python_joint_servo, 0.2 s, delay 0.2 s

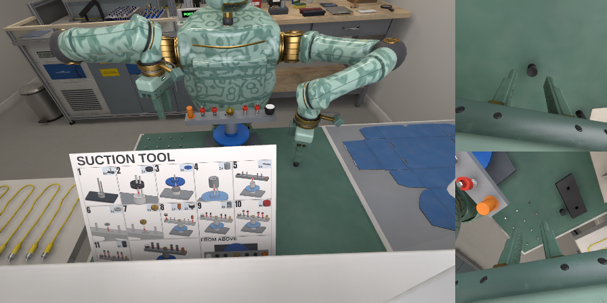R joints 132 51 -91 122 -107 121 -39, 420 -202 212, 0 -1 -100, 94 -34 0, 30. L joints 117 49 -103 116 -116 99 -74, 482 210 67, 1 0 -100, 94 -34 1, 43. Torso joints 195. Base. Camera 986 -5 577, -72 -2 -70, 2 100 -5
right.servo_j([2.307, 0.884, -1.590, 2.131, -1.860, 2.112, -0.680])
right.gripper.move(0.030)
left.servo_j([2.034, 0.859, -1.797, 2.026, -2.024, 1.731, -1.298])
left.gripper.move(0.043)
torso.move(0.195)
base.move(0.000, 0.000, 0.000)

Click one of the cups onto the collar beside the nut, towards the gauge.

right.servo_j([2.305, 0.885, -1.591, 2.131, -1.860, 2.111, -0.679])
left.servo_j([1.978, 0.849, -1.842, 2.016, -2.062, 1.647, -1.254])
left.gripper.move(0.035)
